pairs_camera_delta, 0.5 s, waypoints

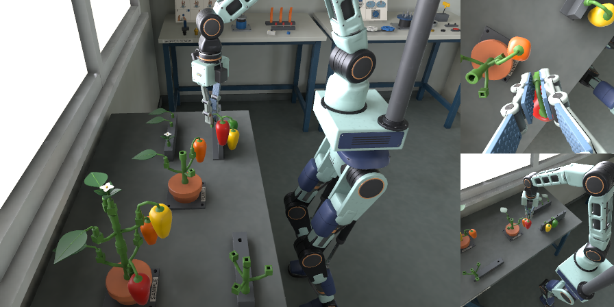R -57 -115 1151, -1 82 58, 65 -43 62, 11. Base. Camera 821, 0 -82 -58

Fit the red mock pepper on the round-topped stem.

position x=-34 y=+90 z=-68 rotation rx=-0.3 ry=+11.3 rz=+7.5 grip=-11 | base forward=+0 left=+0 turn_left=+0.0
